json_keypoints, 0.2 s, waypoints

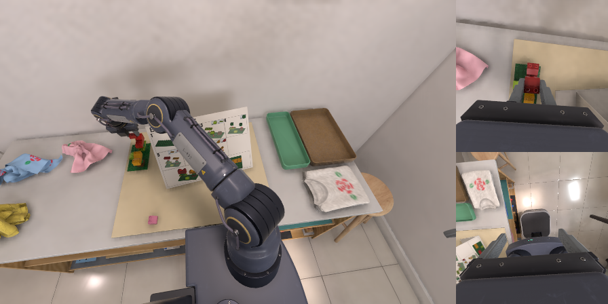R 375 32 485, 0 0 -100, 0 -100 0, 110. L -375 704 153, -1 31 -95, 100 2 0, 31. Base. Head 82 55. Camera -21 74 832, 8 57 -82, 99 -14 0
{"right": {"points": [374.6, 32.0, 605.1, 374.6, 96.8, 485.1, 374.5, -33.2, 485.2]}, "left": {"points": [-374.7, 667.5, 267.2, -350.1, 704.6, 152.9, -400.7, 703.8, 152.9]}, "base": [0.0, 0.0, 0.000], "head": [1.430, 0.961]}

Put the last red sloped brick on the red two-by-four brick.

{"right": {"points": [374.9, 32.1, 605.2, 374.8, 96.9, 485.1, 374.7, -33.1, 485.3]}, "left": {"points": [-377.3, 662.8, 236.8, -367.2, 702.2, 123.5, -387.4, 702.4, 123.5]}}
